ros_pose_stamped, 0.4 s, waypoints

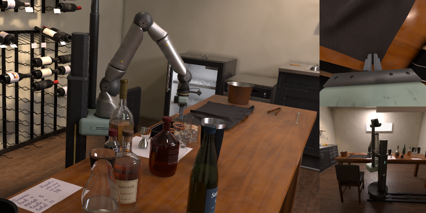R 426 -24 776, 0 0 -100, -11 -99 0, 5. Base. Camera 69 -2072 1331, 11 97 -24, 99 -10 8
pose: {position: {x: 0.4264, y: -0.0244, z: 0.7760}, orientation: {x: -0.998, y: 0.055, z: 0.000, w: 0.002}}
gripper: {position: 0.0054}
base: {forward: 0.0000, left: 0.0000, turn_left: 0.000}

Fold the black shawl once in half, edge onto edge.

pose: {position: {x: 0.4242, y: -0.0254, z: 0.7736}, orientation: {x: -0.998, y: 0.055, z: 0.000, w: 0.002}}
gripper: {position: 0.0077}
base: {forward: 0.0000, left: 0.0001, turn_left: 0.000}
